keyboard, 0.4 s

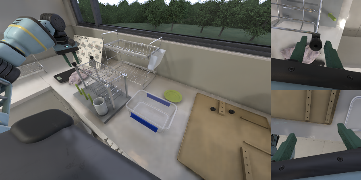R 456 247 -23, 0 100 0, 97 0 -26, 90. L -390 267 533, 0 100 0, -68 0 -73, 38. Base. Head 26 43. Camera 1355, 0 68 73, 100 0 0

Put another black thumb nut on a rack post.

L> d2 r24 s4 x1
